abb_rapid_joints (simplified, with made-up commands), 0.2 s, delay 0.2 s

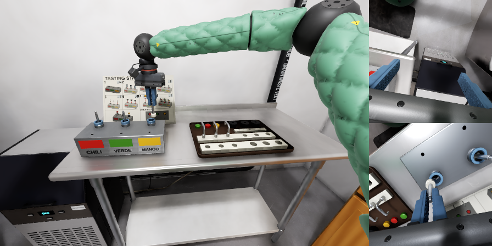R joints 124 19 -108 92 -59 83 -95, 746 70 1137, 0 0 -100, 31 95 0, 8. L joints 18 113 6 121 122 -98 31, 485 515 1201, 0 0 -100, 0 100 0, 110. Torso joints 555. Base. Head -6 27. Camera 151 -4 1344, 88 -10 -46, -10 -99 0
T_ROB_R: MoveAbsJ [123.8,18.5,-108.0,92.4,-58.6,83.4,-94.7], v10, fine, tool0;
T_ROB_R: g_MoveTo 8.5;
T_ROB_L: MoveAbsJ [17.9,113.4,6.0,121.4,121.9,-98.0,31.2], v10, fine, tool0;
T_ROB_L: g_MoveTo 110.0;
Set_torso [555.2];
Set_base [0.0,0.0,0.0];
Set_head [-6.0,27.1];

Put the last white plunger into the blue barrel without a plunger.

T_ROB_R: MoveAbsJ [123.0,17.0,-108.1,91.2,-59.0,82.6,-94.5], v40, fine, tool0;
T_ROB_R: g_MoveTo 0.5;
T_ROB_L: MoveAbsJ [17.9,113.3,6.0,121.4,121.9,-98.0,31.2], v10, fine, tool0;
Set_base [0.0,0.2,0.0];
Set_head [-5.9,27.0];
